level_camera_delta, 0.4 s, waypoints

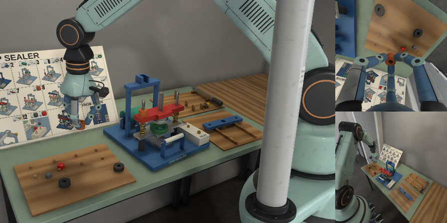R -216 424 792, -1 100 0, -88 0 -48, 19, tips 0 -18 146, 14 8 146, -16 9 146. Base. Camera 571, 3 43 90, 100 -7 0

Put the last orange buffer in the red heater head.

R557435524500519499485t500509496i487493493m513493493 B500500500
